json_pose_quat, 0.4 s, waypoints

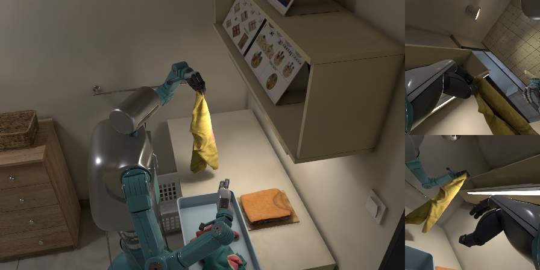R 420 -230 271, 27 81 -53, 17 50 85, 59, tips 15 10 125, 22 84 126, 4 84 126. L 399 131 542, 31 -77 -55, -20 52 -83, 0, tips 21 -49 121, 21 -59 126, 5 -46 121. Base. Camera 168 -1285 1378, 13 79 -60, 98 -18 -3
{"right": {"position": [0.420, -0.230, 0.271], "rotation": [0.078, 0.141, 0.862, 0.480], "gripper": 0.059, "thumb": [0.015, 0.010, 0.125], "index": [0.022, 0.084, 0.126], "middle": [0.004, 0.084, 0.126]}, "left": {"position": [0.399, 0.131, 0.542], "rotation": [0.090, -0.162, 0.867, -0.464], "gripper": 0.000, "thumb": [0.021, -0.049, 0.121], "index": [0.021, -0.059, 0.126], "middle": [0.005, -0.046, 0.121]}, "base": [0.000, 0.000, 0.000]}

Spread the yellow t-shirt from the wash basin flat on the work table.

{"left": {"thumb": [0.020, -0.076, 0.104], "index": [0.019, -0.030, 0.112], "middle": [0.005, -0.042, 0.119]}, "base": [-0.041, 0.043, -0.005]}
